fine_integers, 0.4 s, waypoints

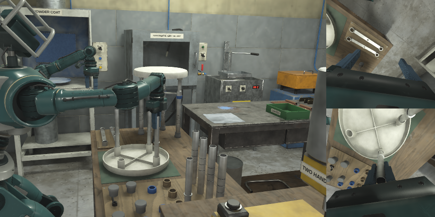R 552 -239 204, 0 -1 -100, 92 40 0, 21. L 486 332 293, 0 0 -100, 0 100 0, 110. Base. Camera -176 -1268 607, 58 78 -25, 81 -59 2
55224,-23943,20443,17172,26227,-122,2111,48570,33166,29331,-1,-31409,6,11000,0,0,0

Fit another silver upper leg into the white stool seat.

55259,-23981,20014,17217,26326,-40,60,48526,33174,29337,-1,-31415,8,11000,-5,0,0
